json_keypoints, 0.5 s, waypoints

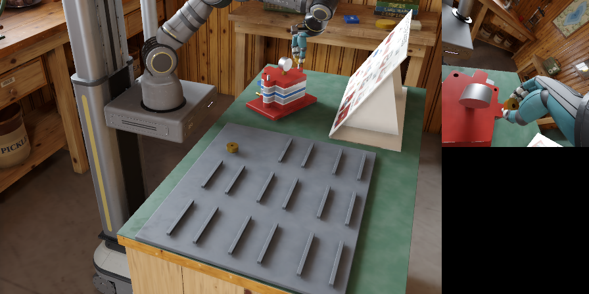R 457 170 142, 0 0 -100, -58 82 0, 23, tips 13 21 104, 18 56 105, 3 57 105. Base. Camera 728 -1112 657, -32 77 -55, 92 38 -1
{"arm": {"points": [457.1, 170.4, 262.2, 469.1, 152.9, 142.2, 444.6, 187.7, 142.3], "thumb": [13.0, 21.3, 104.2], "index": [17.9, 55.9, 104.6], "middle": [3.4, 57.0, 105.2]}, "base": [0.0, 0.0, 0.000]}

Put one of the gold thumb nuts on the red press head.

{"arm": {"points": [457.1, 170.7, 254.8, 464.8, 159.2, 134.8, 448.8, 181.9, 134.8], "thumb": [14.4, 40.2, 98.4], "index": [17.5, 45.9, 101.4], "middle": [3.6, 49.0, 102.2]}, "base": [0.0, 0.1, 0.000]}
